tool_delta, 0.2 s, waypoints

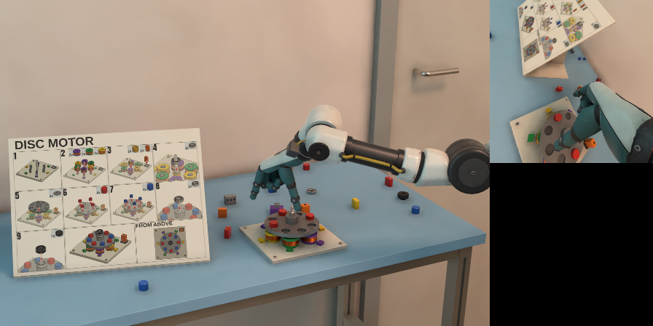R 63 671 1557, -2 100 2, -85 -3 52, 70, tips 15 -12 123, 15 103 124, 6 43 74, -10 40 66, -21 39 59. Base. Camera 781, 0 35 94, 100 1 0

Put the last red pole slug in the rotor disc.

R484497485499500501478t501516501i500487501m500500500r500500500l500500500 B500500500
